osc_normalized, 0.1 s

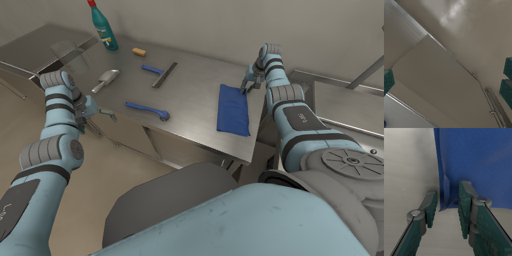R 516 -506 27, 22 -5 -97, 51 85 7, 26. L 552 212 39, 0 0 -100, 0 100 0, 120. Camera 84 -26 564, 50 -20 -85, -37 -93 0

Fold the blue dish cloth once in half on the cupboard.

[-0.005, 0.001, -0.002, 0.000, 0.000, 0.000, 0.99, 0.000, 0.000, 0.000, 0.000, 0.000, 0.000, -1.00]
